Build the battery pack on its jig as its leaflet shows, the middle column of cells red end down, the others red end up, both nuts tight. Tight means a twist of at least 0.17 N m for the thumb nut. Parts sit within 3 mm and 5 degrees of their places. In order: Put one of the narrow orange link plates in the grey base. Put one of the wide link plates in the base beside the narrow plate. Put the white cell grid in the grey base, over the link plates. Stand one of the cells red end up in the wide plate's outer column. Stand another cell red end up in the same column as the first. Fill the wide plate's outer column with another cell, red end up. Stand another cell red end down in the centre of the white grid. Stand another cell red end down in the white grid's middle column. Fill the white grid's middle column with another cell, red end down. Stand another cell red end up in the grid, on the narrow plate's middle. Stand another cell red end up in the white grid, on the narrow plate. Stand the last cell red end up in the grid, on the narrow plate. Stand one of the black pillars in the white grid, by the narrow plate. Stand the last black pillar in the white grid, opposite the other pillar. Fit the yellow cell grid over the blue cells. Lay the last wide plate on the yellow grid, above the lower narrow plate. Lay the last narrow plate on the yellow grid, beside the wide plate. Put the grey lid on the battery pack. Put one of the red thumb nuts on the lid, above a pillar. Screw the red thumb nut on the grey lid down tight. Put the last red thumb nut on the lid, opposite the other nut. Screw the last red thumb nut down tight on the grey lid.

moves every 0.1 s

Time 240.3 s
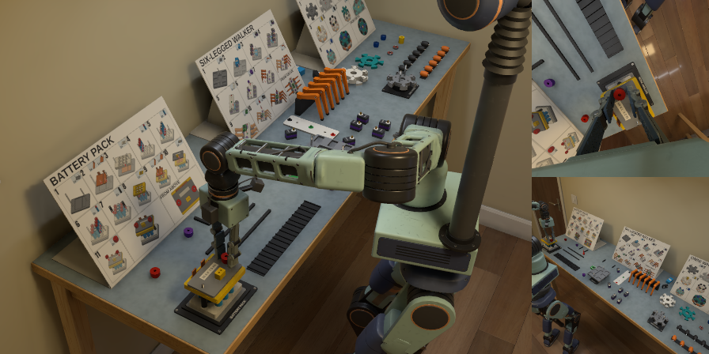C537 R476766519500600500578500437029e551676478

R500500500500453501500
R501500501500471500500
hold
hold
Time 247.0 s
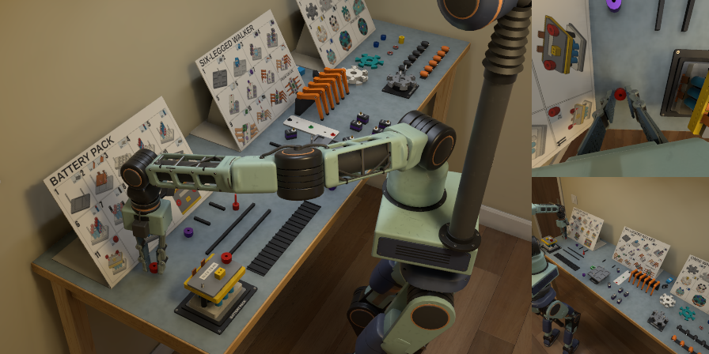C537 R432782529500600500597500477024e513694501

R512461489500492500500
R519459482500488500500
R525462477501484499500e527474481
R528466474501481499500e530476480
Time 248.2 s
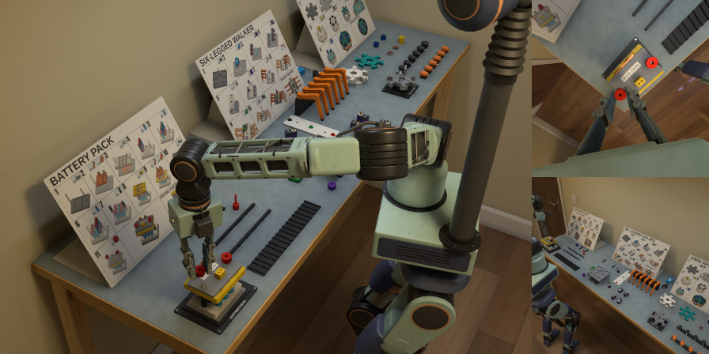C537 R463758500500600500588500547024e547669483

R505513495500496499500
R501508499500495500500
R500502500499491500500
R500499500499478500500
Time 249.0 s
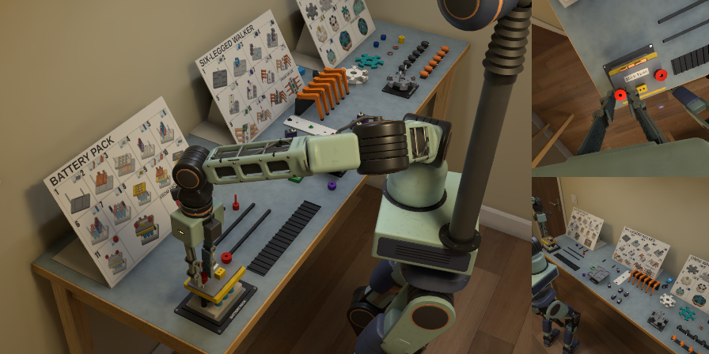C537 R464761500501600500563500577024e547667485

hold
R500501500
R500503500
R500505500
R500506500
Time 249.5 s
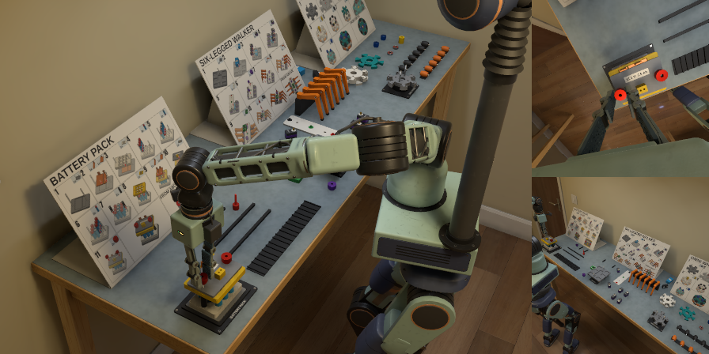C537 R464762500501600500564500577024e546668484

R500506500
R500506500
R500505500
R500503500
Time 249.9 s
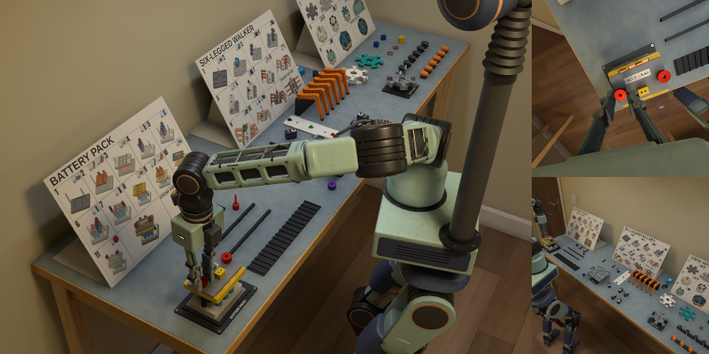C537 R464765500501600500564500577024e546669484

R500501500
hold
hold
R500501500500504501500
R500501500500510501500
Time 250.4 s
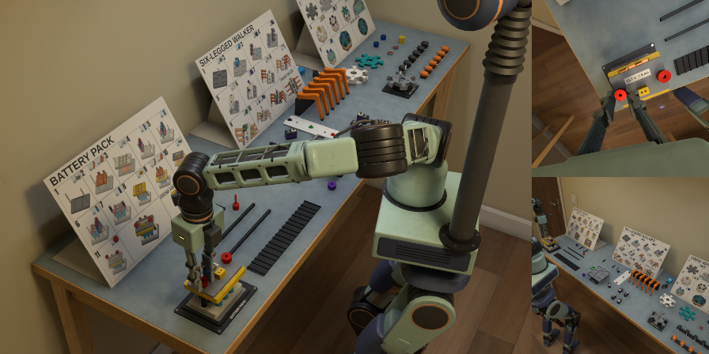C537 R464765500500600500565500576024e546669484

R500501500500525500500e501509494
R500501500500540500500
R500501500500547500500e502514491
R500501500500549500500
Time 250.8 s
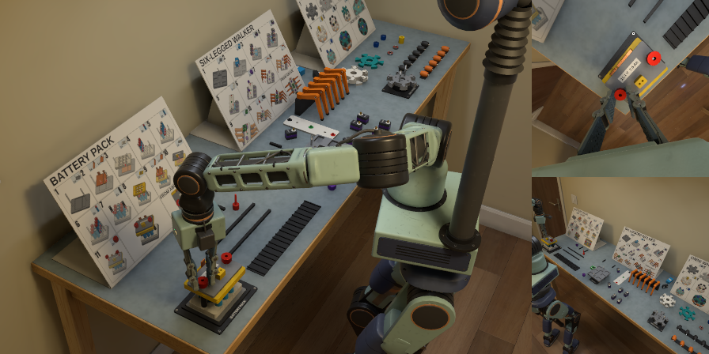C537 R464765500500600500594500533024e547673481

R500501500500548500500
R500501500500549500500e501514493
R500501500500548500500
R501501500500548500500e501513494
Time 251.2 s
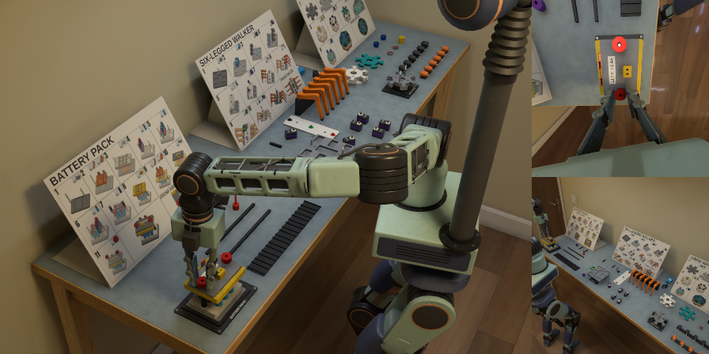C537 R464765500500600500592500462024e547678478

R501501500500549500500
R501501500500549499500e500513495
R501501500500548499500
R501501500500548500500
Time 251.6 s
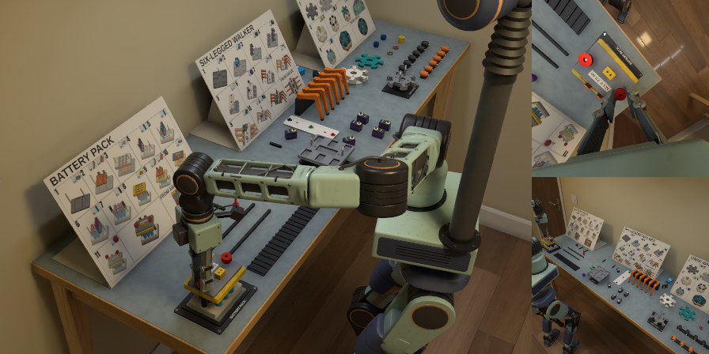C537 R464765500500600500543500410024e548683476

R501501500500548500500e500512496
R501501500500545499500
R500501500500529499500
hold
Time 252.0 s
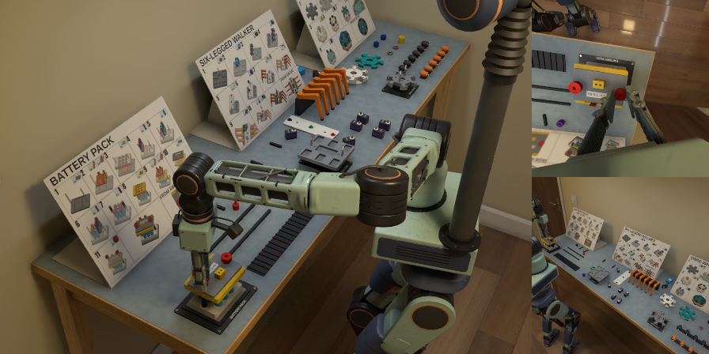C537 R464765500500600500484500401024e548687475

hold
R501501500500500500500
hold
R500501500500499500510
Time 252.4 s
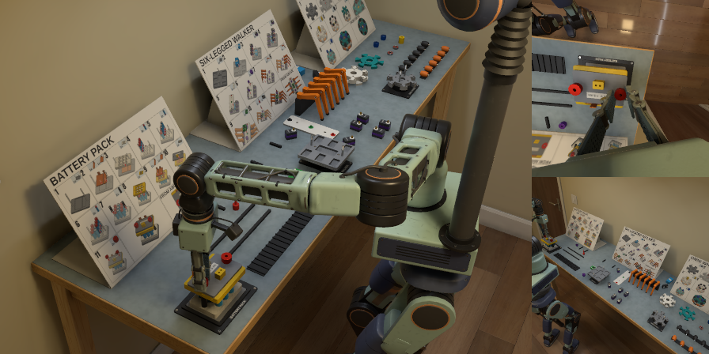C537 R464765500500600500483500401024e548687475

R500501500500496499504
R500500500500489500500
R500499500500472500500e500496501
R500500500500454500500
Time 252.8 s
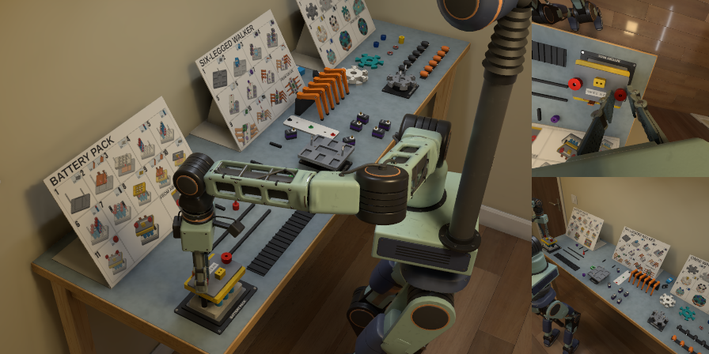C537 R464765500500600500504500400028e548686475

R500500500500446500500e500490503
R500499500500445500500
R500500500500445500500e500490504
R499500500500445500500
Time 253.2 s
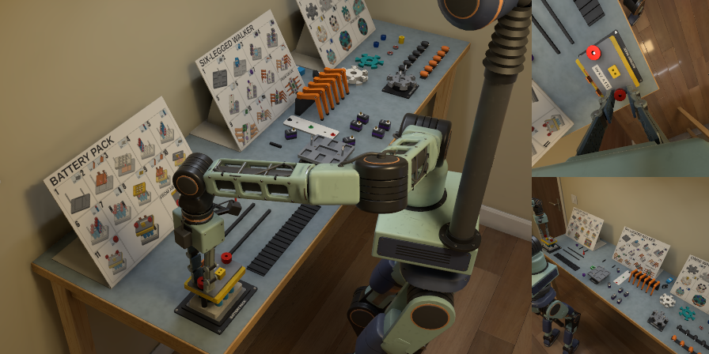C537 R464765500500600500576500435028e547681477

R500500500500446500500
R500499500500445500500e500486506
R500500501500445500500
R500500500500444500500e499487507
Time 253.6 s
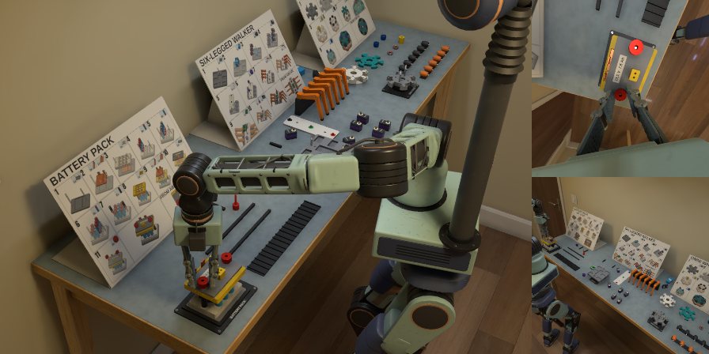C537 R464765500500600500599499512028e547675480

R500500500500444500500
R500500500500445500500e499487508
R500499500500445500500
R500500500500444500500e498486510
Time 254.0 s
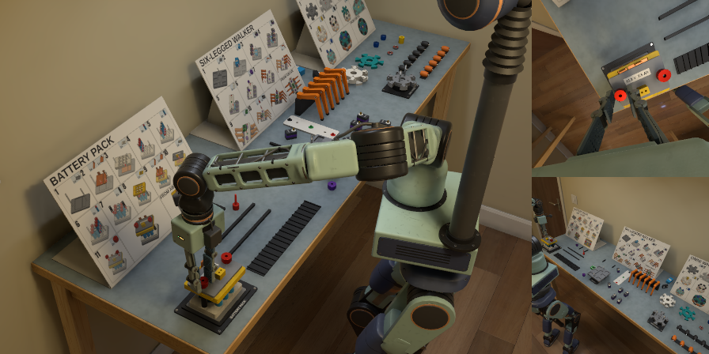C537 R464765500500600500558500582028e546669484

R500500500500445500500
R500500501500445500500e497486511
R500499500500445500500
R500500500500444500500e496487513
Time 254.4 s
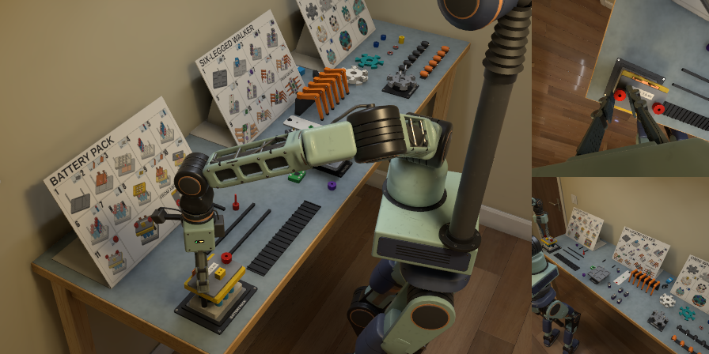C537 R464765500500600500479500598028e545662489

R499500500500445500500
R500500500500445500500e495487514
R500500500500445500500
R500500500500445500500e495488514
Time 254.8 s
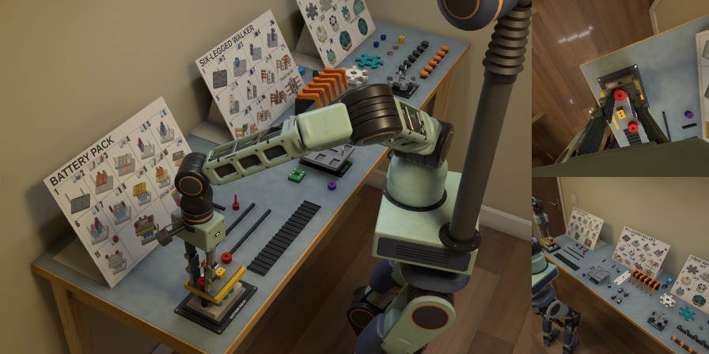C537 R464765500500600500413500550028e542656496

R500500500500444500500
R500500500500445500500e495490515
R500500501500446500500
R500500500500446500500
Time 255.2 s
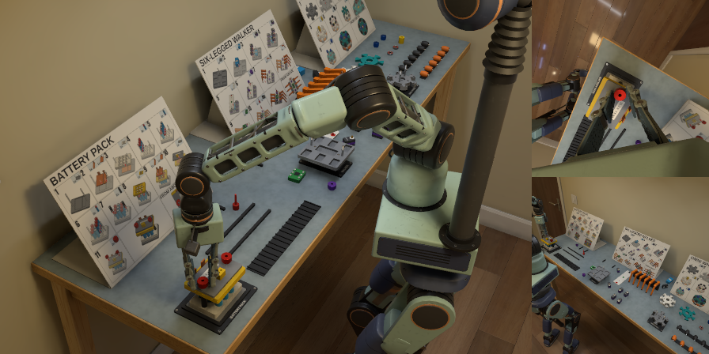C537 R464765500501600500405500469028e540652502

R500499500500445500500e495491515
R500499500500445500500
R500500500500445500500
R500501501500450500500
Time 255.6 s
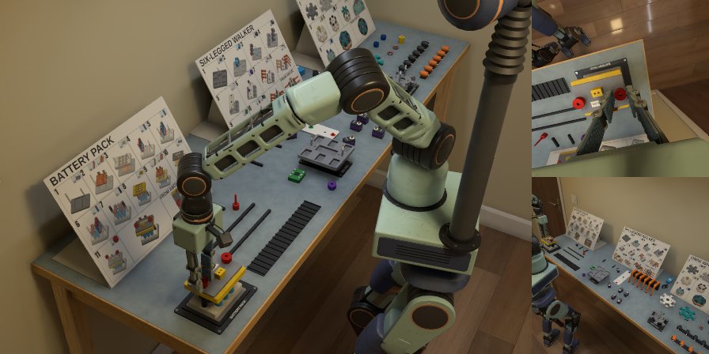C537 R464765500501600500459500409028e537648510

R500500500500468500500
R500500500500488500500e498497508
hold
hold
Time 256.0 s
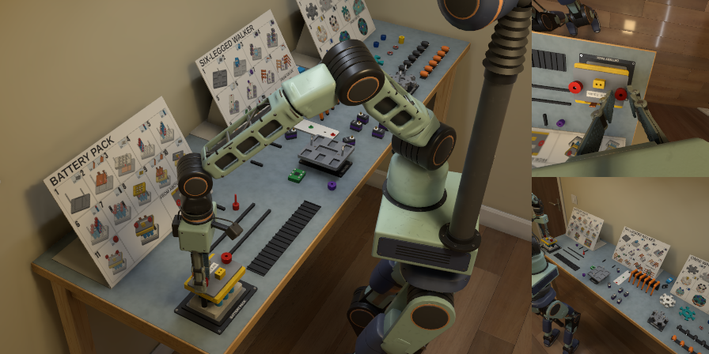C537 R464765500500600500487500401028e536647514

R500500500500505500484
R500500500500511500500
R500500500500528500500
R500500501500546500500e506505487
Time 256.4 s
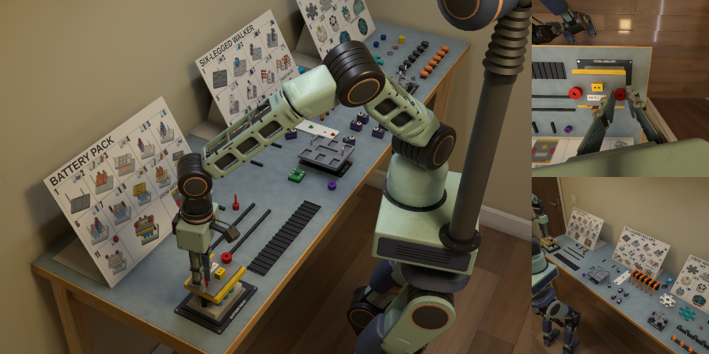C537 R464765499500600500466500406024e536647512

R500500500500554500500
R500500500500555500500e507507483
R500500500500555500500
R500500500500556500500e507509482
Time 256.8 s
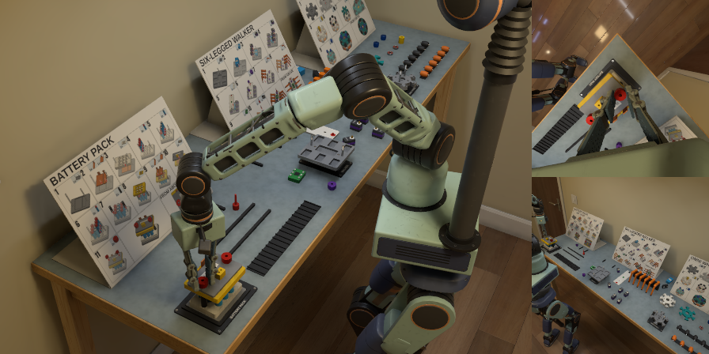C537 R464765500500600500408500460024e539650506

R500499500501556500500
R500499499501555500500
R500499499500555500500e506511483
R500499500500555500500
